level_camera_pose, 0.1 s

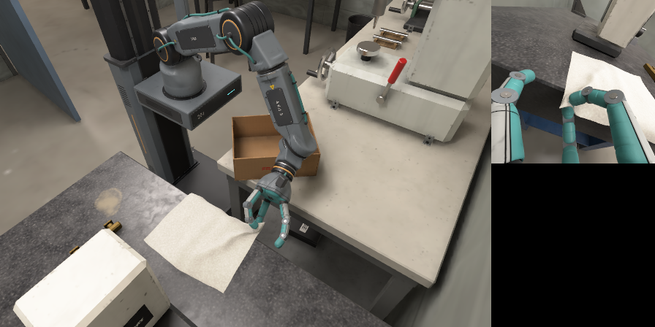R -2 667 399, -48 34 -81, -81 17 56, 42, tips 0 -72 147, 7 -2 131, -6 -5 130. Camera 771, -2 73 68, 100 3 0
R499667350452534419419517556042t500500500i500500500m500500500

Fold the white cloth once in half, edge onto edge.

R500667350452534419419517556039i490501500m511503500
